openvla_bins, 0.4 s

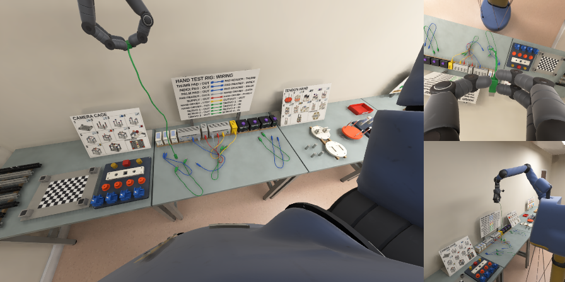R -218 -248 369, 0 61 79, -93 29 -23, 7, tips 0 -17 158, 15 11 160, -15 14 160. Base. Head -12 52. Camera 875, 0 -61 -79

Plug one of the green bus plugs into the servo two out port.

128 128 128 128 128 128 0 128 128 128 128 128 128 128 128 128 128 128 128 128 128
